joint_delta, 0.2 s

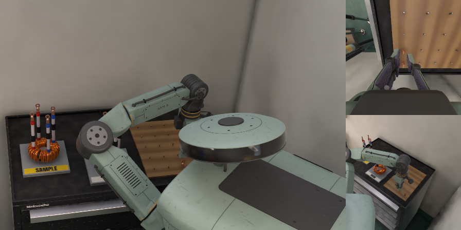R joints -7 117 67 112 -124 -98 -163, 429 -329 72, 0 0 -100, 77 -64 0, 18. Torso joints 618. Base. Camera -288 1022 1244, 41 -72 -56, -83 -56 10

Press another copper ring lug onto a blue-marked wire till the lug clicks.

R499497503504503503499500 B500500500
